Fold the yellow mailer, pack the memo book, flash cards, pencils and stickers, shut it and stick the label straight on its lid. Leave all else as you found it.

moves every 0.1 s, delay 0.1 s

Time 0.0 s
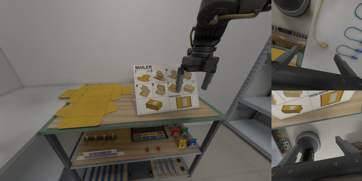C526 R558546337500600500599500516110e594484285 L369559297500600500401500484110e380488234 E491526

hold
E509501
E531502
E563505
E597508
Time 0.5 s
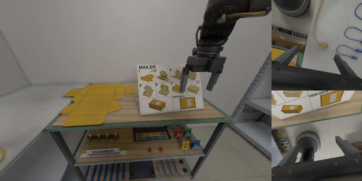C527 R568546331500600500600500506110e599484276 L377559310500600500400500494110e381488245 E496527

E626510
E644511
E648512
E641511
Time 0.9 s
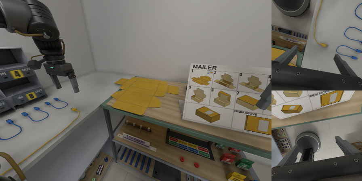C529 R611545281500600500588500453110e609483218 L437558363500600500412500547110e407487306 E528529

E620510
E588507
hold
hold
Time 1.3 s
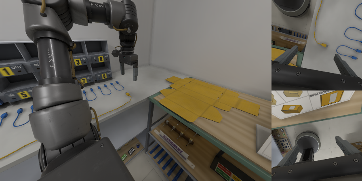C531 R622545230500600500561500421110e594482174 L498557378500600500440500580110e447486338 E553531

hold
hold
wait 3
E498500
E486500
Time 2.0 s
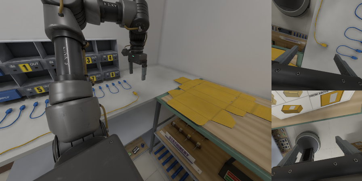C532 R622544227500600500559500419110e592482171 L502557378500600500442500581110e450486339 E554531

E465499
E437499
E409498
E382497
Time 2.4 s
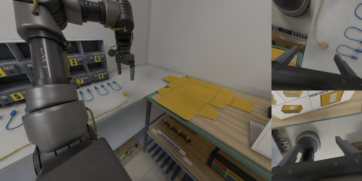C531 R620545252500600500574500433110e602482191 L472557375500600500426500568110e429486327 E542531

E359496
E340496
E328496
E321496
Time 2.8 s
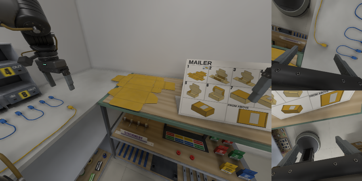C530 R585545318500600500599500489110e606482258 L392557330500600500401500512110e386487266 E506530

E320496
E325496
E334496
E350496
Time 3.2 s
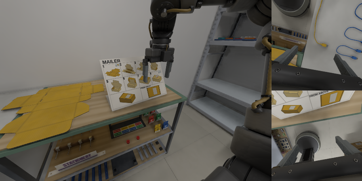C529 R503545351500600500581500559110e559483321 L353558230500600500419500441110e392487179 E464529

E370497
E395498
E424498
E454499
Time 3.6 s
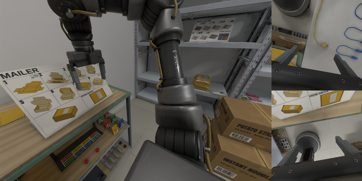C529 R445545338500600500543500590110e509483338 L370558160500600500456500410110e429487133 E436529

hold
hold
hold
hold
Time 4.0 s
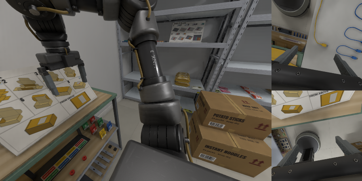C529 R437545333500600500536500593110e500483338 L376558150500600500464500407110e437487128 E431529

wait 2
E501500
E514503
E539509
E573516
E606523
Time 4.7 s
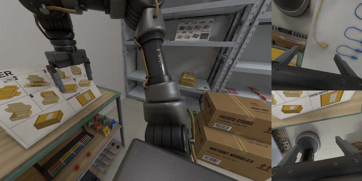C530 R450545340500600500547500588110e513482338 L367557166500600500452500412110e425487136 E438530

E632529
E647532
E650533
E640530
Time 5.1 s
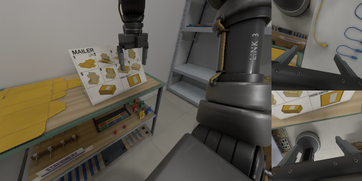C537 R518542351500600500587500549110e570480314 L354555249500600500412500452110e386484193 E471537

E619526
E587519
hold
hold
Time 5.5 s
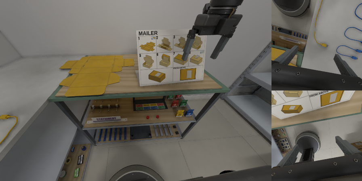C543 R566541333500600500600500508110e598478278 L375553309500600500400500492110e381482244 E495543

hold
hold
hold
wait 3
R500497500 L500497500
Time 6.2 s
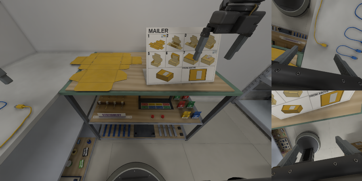C543 R569540331500600500600500505110e599478276 L377553312500600500400500495110e381482247 E497543

R500494500e500494500 L500494500e500494500
R500489500e501489500 L500489500e499489500
R500486500e502485501 L500486500e498485500
R500483500e501482500 L500482500e499482500
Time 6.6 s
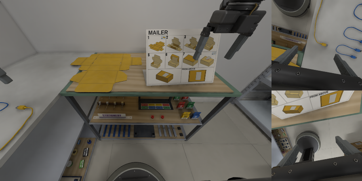C543 R569540331500600500600500505110e599479276 L377553312500600500400500495110e382483247 E497543

R500479500e500479500 L500479500e500479500
R500475500e498476499 L500475500e502476500
R500471499e496475499 L500472499e504474500
R500472499e497475499 L500472499e503475500
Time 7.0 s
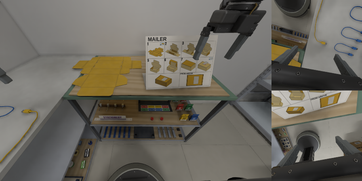C543 R569539331500600500600500505110e599477276 L377552312500600500400500495110e382482247 E497543

R500474500e498476499 L500474500e502476500
R500477500e499477500 L500476500e500477500
R500478500e500477500 L500478500e500477500
R500477500e500477500 L500477500e500477500
